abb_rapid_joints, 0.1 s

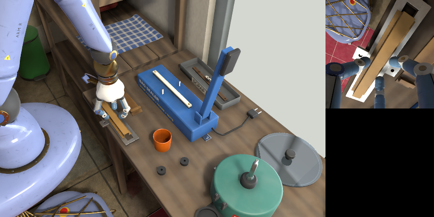R joints 4 23 12 138 -11 20 18, 359 40 831, -1 1 -100, 100 -1 -1, 38, tips 0 -27 147, 24 14 147, -23 13 147. Torso joints 519. Base. Camera 112 -604 1562, 39 56 -73, 82 -57 0
MoveAbsJ [3.7,22.9,11.6,138.3,-11.1,19.9,17.9], vmax, fine, tool0;
g_MoveTo 37.8;
Set_thumb [0.0,-26.8,146.9];
Set_index [23.5,13.6,146.6];
Set_middle [-23.2,13.4,146.7];
Set_torso [518.9];
Set_base [0.0,0.0,0.0];

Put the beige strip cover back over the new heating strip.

MoveAbsJ [2.9,23.7,10.9,138.4,-11.7,18.9,18.5], vmax, fine, tool0;
g_MoveTo 37.6;
Set_thumb [0.0,-26.7,146.9];
Set_index [23.3,13.1,146.6];
Set_middle [-23.4,13.4,146.7];
Set_base [0.0,-0.1,0.0];
